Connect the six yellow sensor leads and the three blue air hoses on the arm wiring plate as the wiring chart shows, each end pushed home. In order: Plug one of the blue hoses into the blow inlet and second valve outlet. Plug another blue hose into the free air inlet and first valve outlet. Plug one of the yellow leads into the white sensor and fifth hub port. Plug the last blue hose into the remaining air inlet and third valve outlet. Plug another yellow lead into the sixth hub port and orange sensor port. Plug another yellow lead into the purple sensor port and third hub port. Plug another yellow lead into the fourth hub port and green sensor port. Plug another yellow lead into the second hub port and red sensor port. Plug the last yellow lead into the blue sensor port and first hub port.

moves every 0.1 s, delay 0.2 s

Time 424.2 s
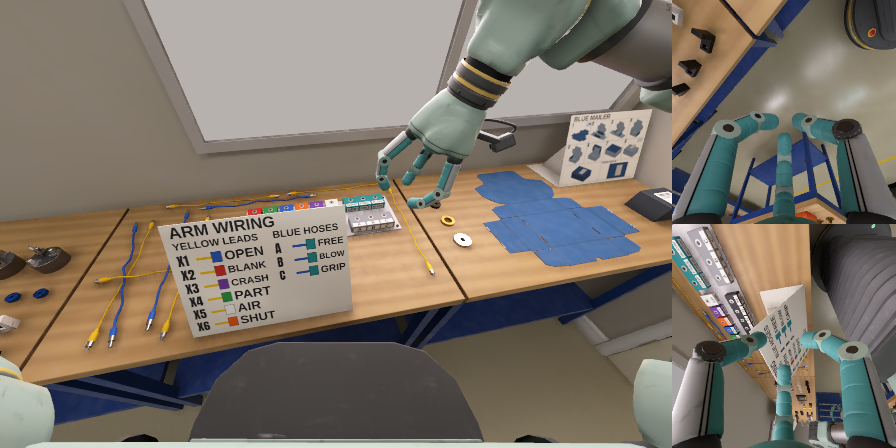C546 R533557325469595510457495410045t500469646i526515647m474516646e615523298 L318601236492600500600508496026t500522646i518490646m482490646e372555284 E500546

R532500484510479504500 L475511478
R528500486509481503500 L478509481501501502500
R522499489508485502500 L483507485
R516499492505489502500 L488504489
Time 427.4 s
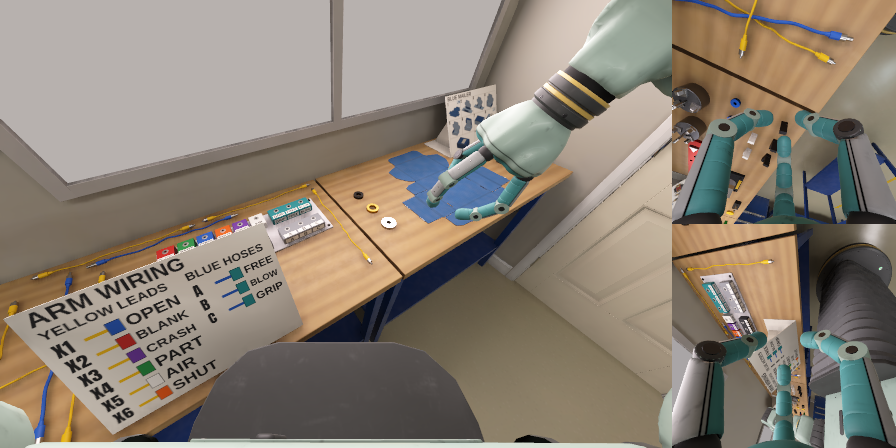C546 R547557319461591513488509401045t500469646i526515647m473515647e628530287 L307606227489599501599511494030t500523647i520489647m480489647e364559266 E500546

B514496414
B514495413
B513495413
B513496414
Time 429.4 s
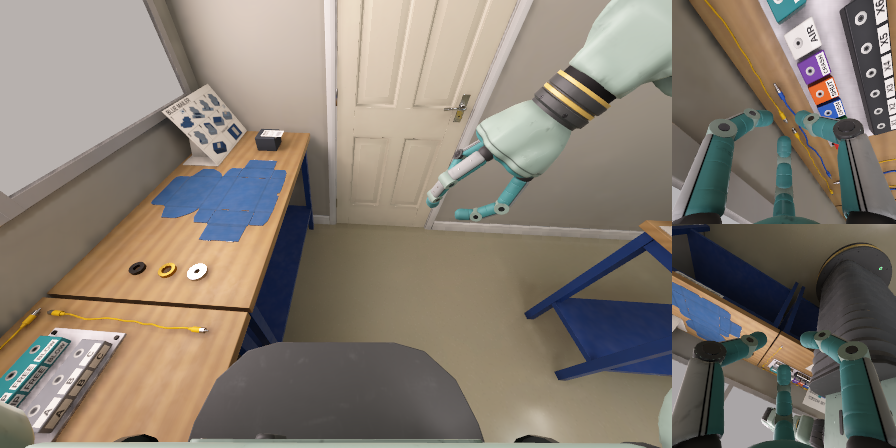C546 R546557319460591513488509401045t500469646i526515647m473515647e629530284 L307606227489599501599511494030t500523647i520489647m480489647e365559271 E500546

hold
hold
R502507499 L500504499
R501516499 L498512498
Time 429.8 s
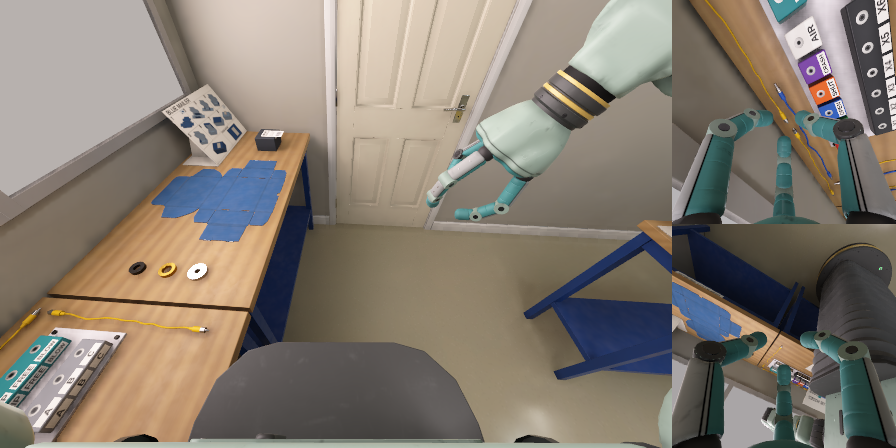C546 R547557319461591513488509401045t500469646i526515647m473515647e629530285 L307606227489599501599511494030t500523647i520489647m480489647e365559271 E500546

R499531498 L494525496
R498546498500499500500 L490537494500499500500
R497560498 L487549494
R497569499 L485556493
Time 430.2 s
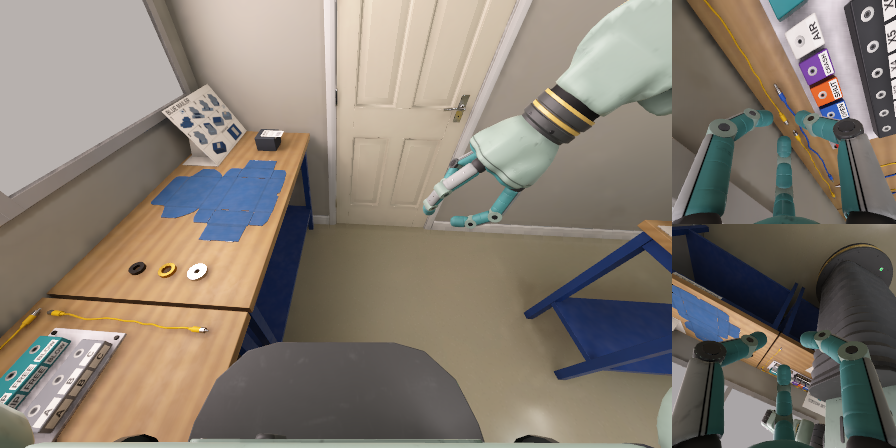C546 R546567319461591513489509401045t500469646i526515647m473515647e630534285 L305614226490599501599510494030t500523647i520489647m480489647e365562270 E500546

R497570499 L485556494
R497565498 L486552494500499501500
R498552498500499500500 L489541495
R499538498 L493530496
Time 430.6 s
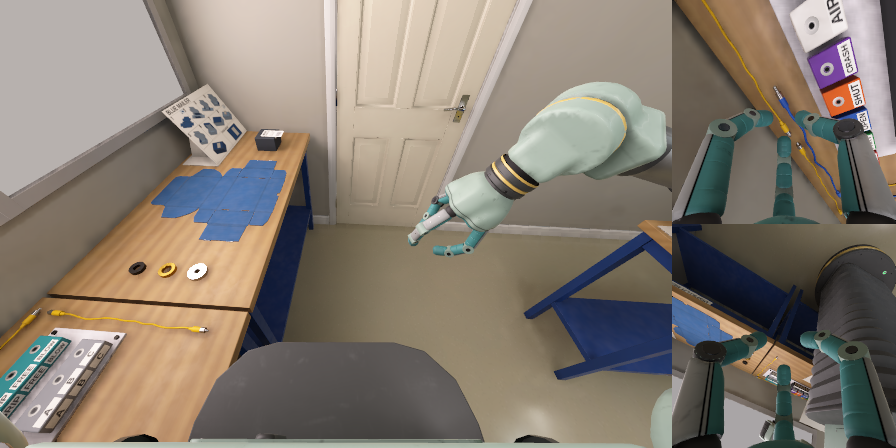C546 R545586319461591512489508401045t500469646i526515647m473515647e632545285 L300630225490599501599510495030t500523647i520489647m480489647e363569264 E500546

R500522498 L496517497
R501511498
hold
hold
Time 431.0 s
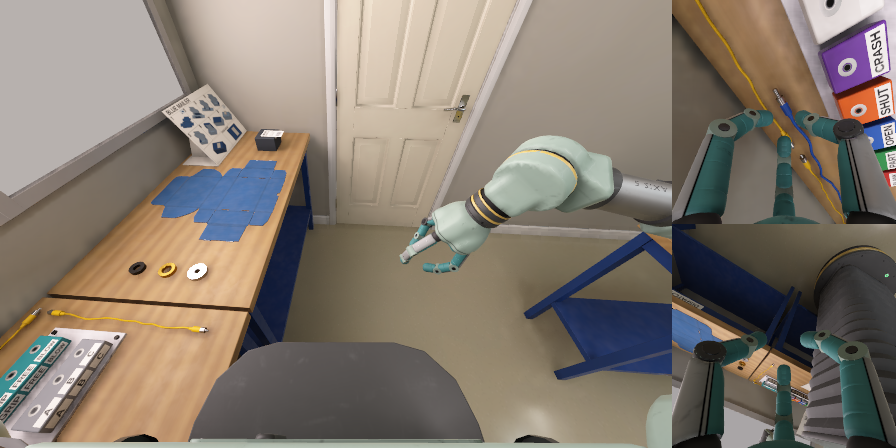C546 R544596319460591512490508401045t500469646i526515647m473515647e632550285 L298638224489599501599511495030t500523647i520489647m480489647e363572261 E500546

hold
R501499499
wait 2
L500502499
L499507499
L496514499499501500500
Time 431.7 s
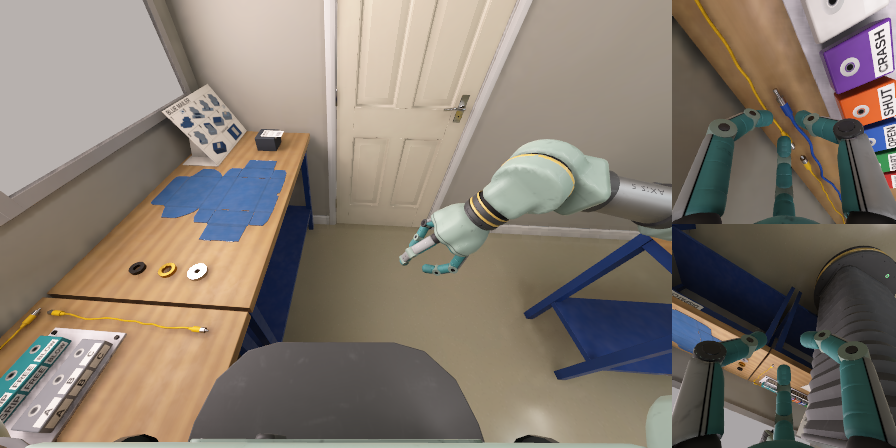C546 R544596319461591512490508401045t500469646i526515647m473515647e632550285 L298638224489599501599511495030t500523647i520489647m480489647e363572261 E500546

L495520499
L494525500500502500500
L495527500
L496524499
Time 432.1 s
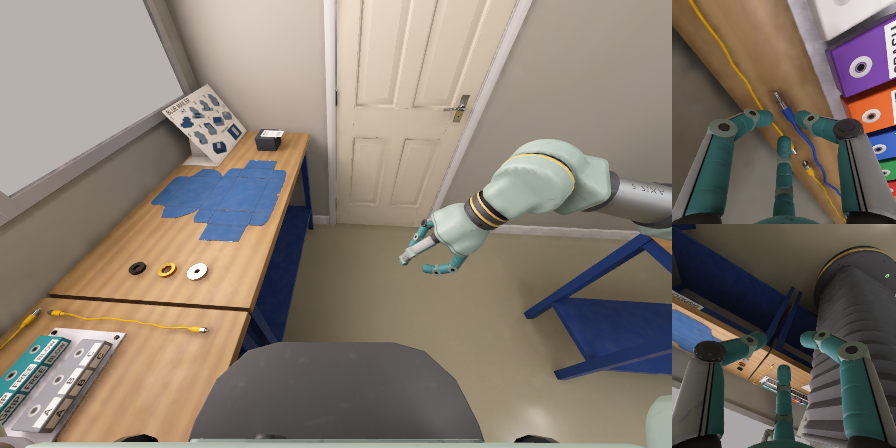C546 R544596319461591512490508401045t500469646i526515647m473515647e632550285 L297644224489599500599511494030t500523647i520489647m480489647e363574258 E500546

L498518499
L499512499
L501507499
L501503499
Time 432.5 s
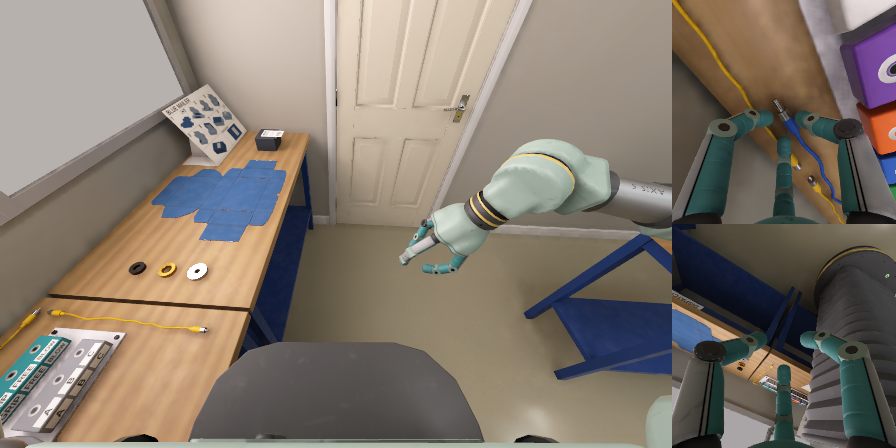C546 R544596319461591512490508401045t500469646i526515647m473515647e632550285 L295651224489599501599511494030t500523647i520489647m480489647e362577254 E500546

hold
Lt500501500
Lt500496500i496502500m504502500
Lt500497499i495502498m505502498
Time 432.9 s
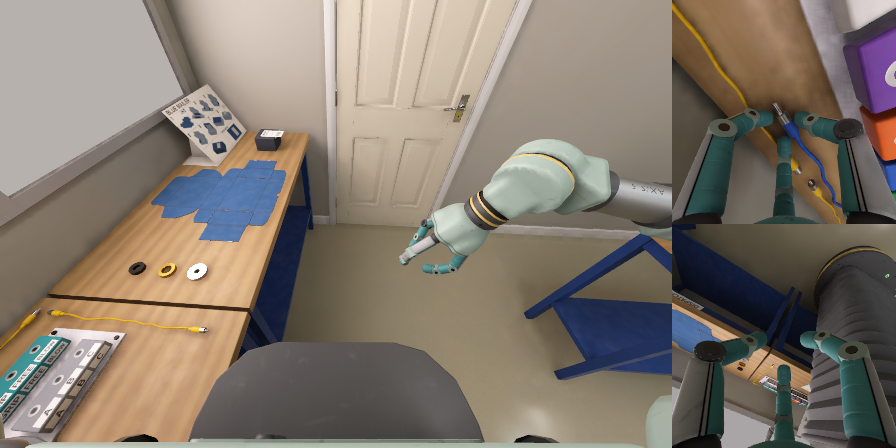C546 R544596319460591512490508401045t500469646i526515647m473515647e632550285 L295652224489599501599511494029t500522646i520489647m480489647e362577254 E500546

Lt500490496i486508493m514508493
L501500500t500482491i477513486m523513486
Lt500479489i475514483m525514483
Li482512487m518512487
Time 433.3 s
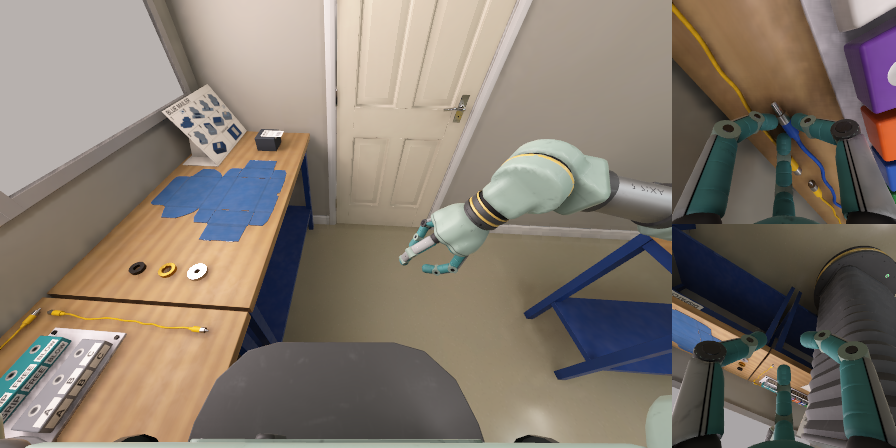C546 R544596319461591512490508401045t500469646i526515647m473515647e632550285 L295652224489599501599511494007t500516644i506493641m494493641e362577254 E500546

Li485513488m515513488
Lt500484492i487512490m513512490
Lt500483491i486513489m514513489
L501499499t500482490i485513487m515513487
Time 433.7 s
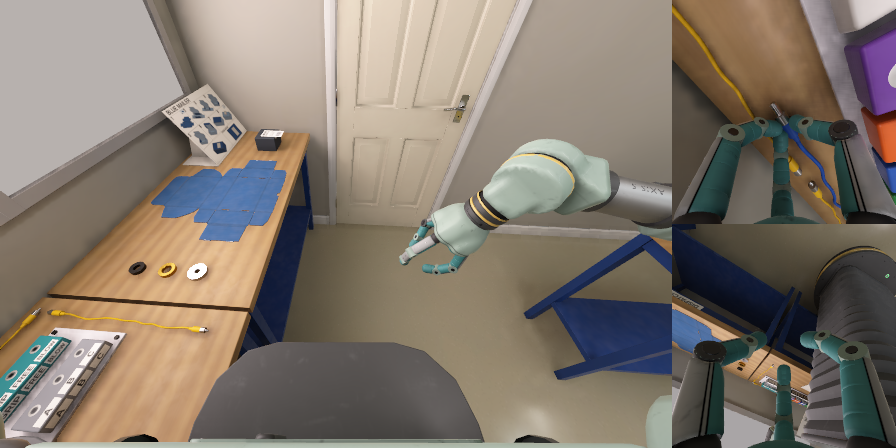C546 R544596319461591512490508401045t500469646i526515647m473515647e632550285 L295652224489599501599511493007t500515644i505492642m495492642e362577254 E500546

hold
Li484514487m516514487
hold
hold
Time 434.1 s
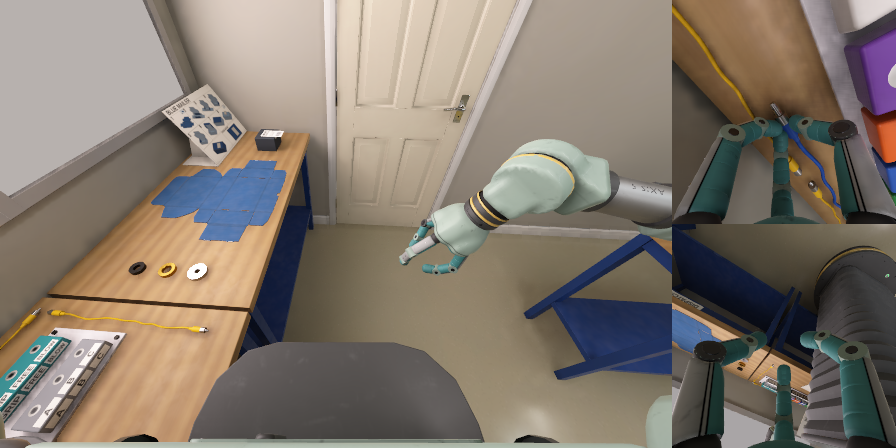C546 R544596319461591512490508401045t500469646i526515647m473515647e632550285 L295652224489599501599511494006t500515644i505492642m495492642e362577254 E500546

L502498499500500499500
L504497499499500498500
L508496498499500496500
L511496498499500494500
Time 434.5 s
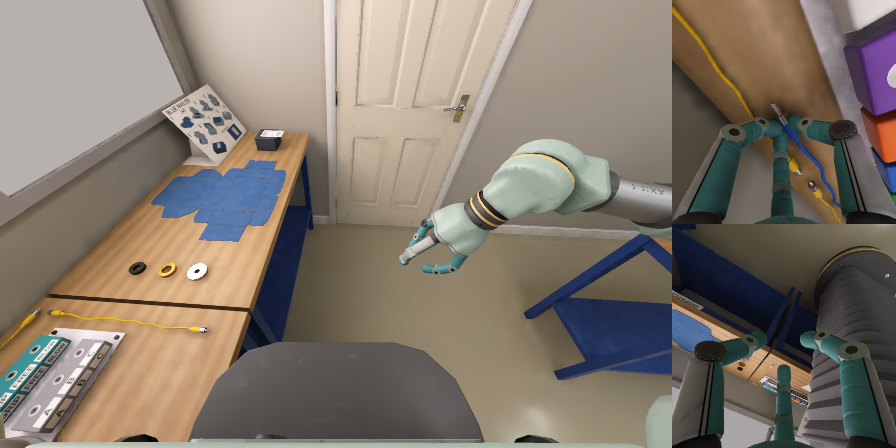C546 R544596319461591512490508401045t500469646i526515647m473515647e632550285 L296652224490600501599510494006t500515644i505492642m495492642e362577254 E500546

L514496498500500493500m516514486
L514497498500500493500
L512497498500500494500t500486493i488510490m512511490
L509498499t500495498i496504497m504504497
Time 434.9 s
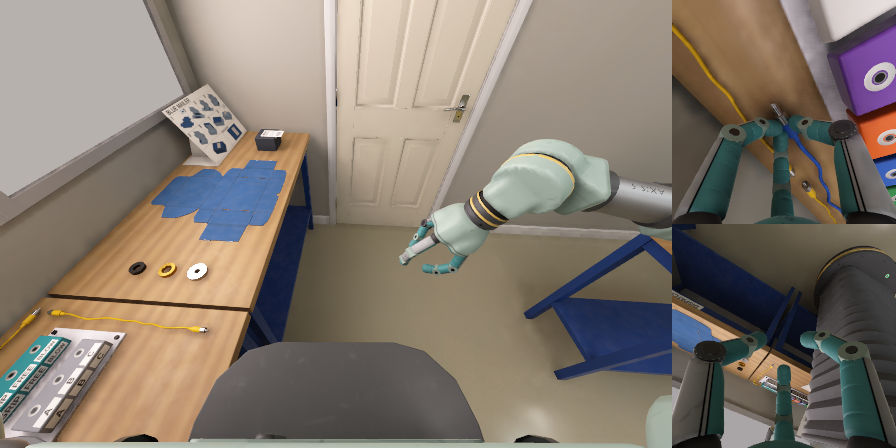C546 R544596319461591512490508401045t500469646i526515647m473515647e632550285 L300652224497600500600503493006t500515644i505492642m495492642e362577254 E500546

Lt500501500i501500500m499500500
Lt500502500i502499500m498499500
Lt500503500i503498500m497498500
Lt500504500i503498500m497498500
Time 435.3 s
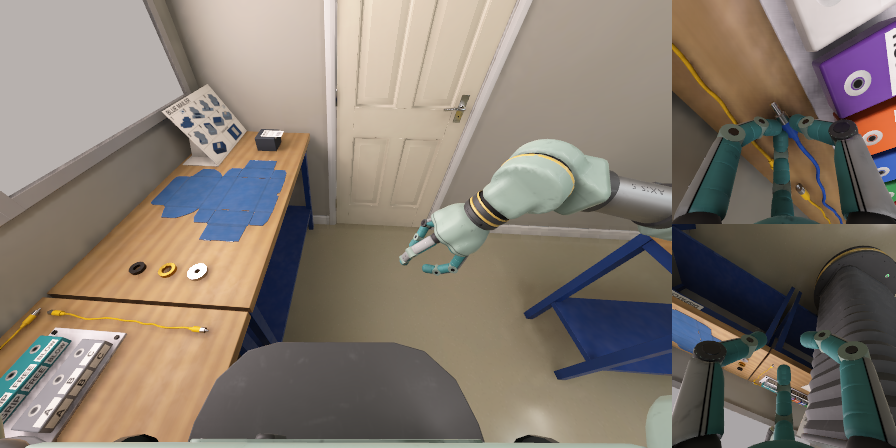C546 R544596319461591512490508401045t500469646i526515647m473515647e632550285 L301652224500600500600500493009t500516644i507492643m493492643e362577254 E500546

L501499499t500506501i509496502m491497502
L501500499i510497503m490497503
L501501499t500504502i510498503m490498503
L501502499
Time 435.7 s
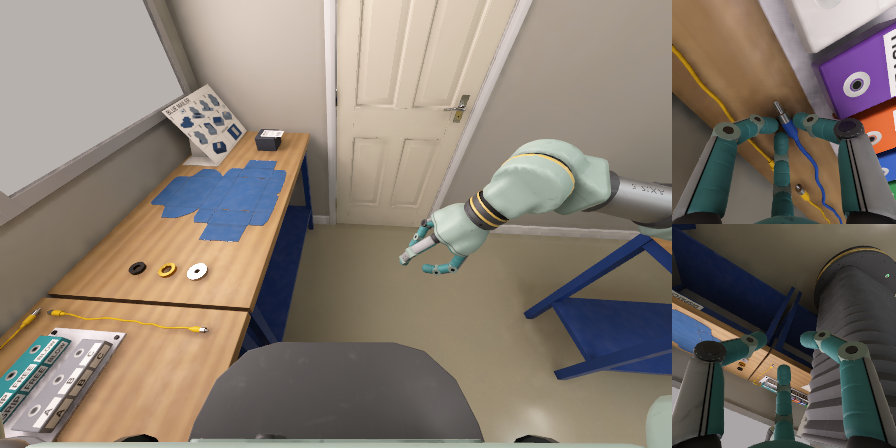C546 R544596319461591512490508401045t500469646i526515647m473515647e632550285 L302652224500600500600500493025t500523645i516488645m484488645e362577254 E500546

L501502499t500498501i500502501m500502501
L501502499t500495500i498502501
L501502499m503502500
Lt500495500i496502500m504502500
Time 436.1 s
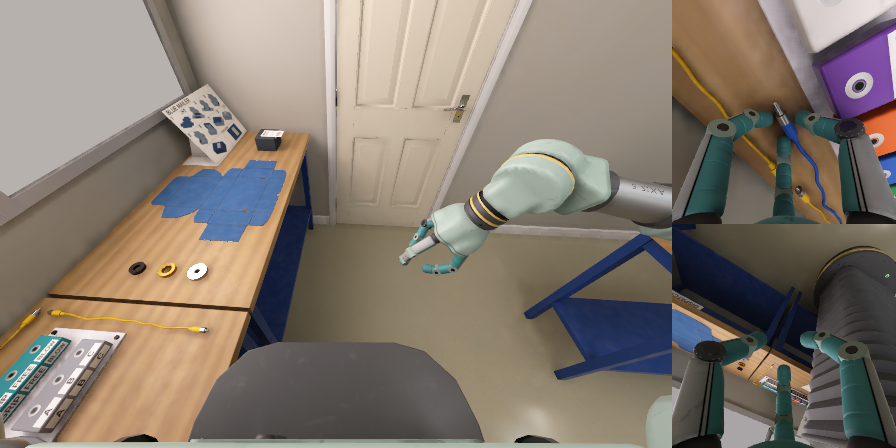C546 R544596319460591512490508401045t500469646i526515647m473515647e632550285 L302652224500600500600500494027t500522647i519489646m481489646e362577254 E500546

Lt500495500i496502500m504502500
Li496502500m504502500
Lt500501500i496502500m499500500
Li496503500
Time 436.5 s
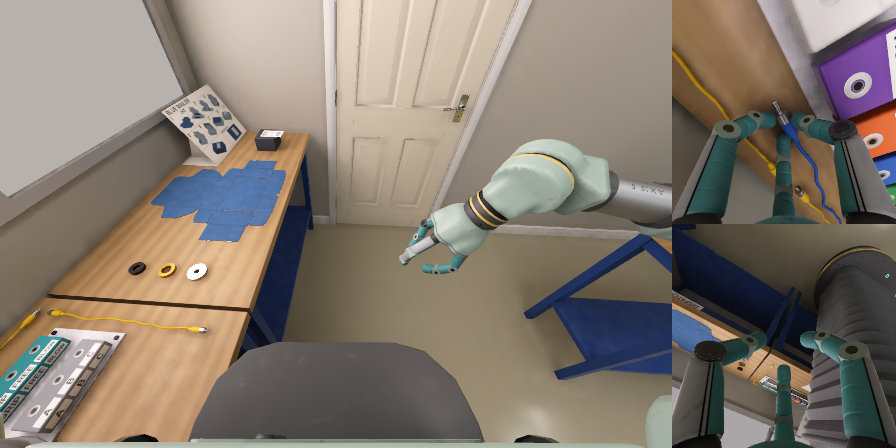C546 R544596319460591512490508401045t500469646i526515647m473515647e632550285 L301652223500600500600500494020t500518647i515491647m484490647e362577254 E500546

Lt500495498i495503497m506505497
Lt500485493i485509491m518511490
Lt500477488i477514483m527516482
Lt500475486i479515483
L500500500t500477488i482514485m518514486
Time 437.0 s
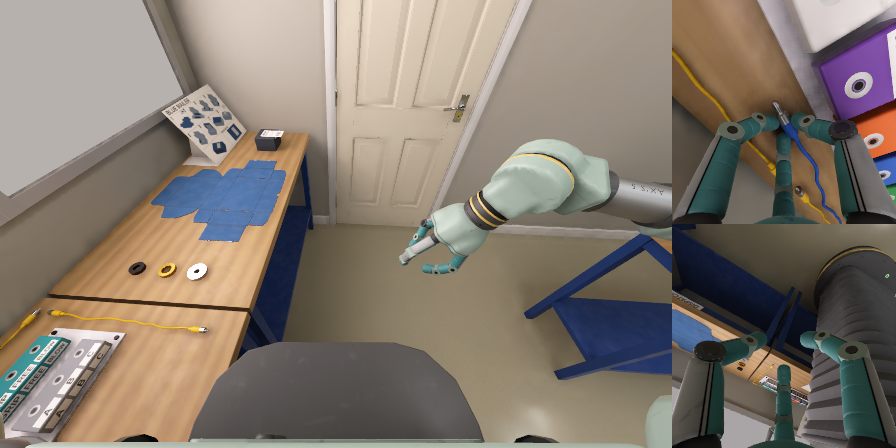C546 R544596319460591512490508401045t500469646i526515647m473515647e632550285 L301653223500600500600500494009t500517646i507493643m492493643e362577254 E500546

L500496499
L500491498
L500482495
L500472493t500478487
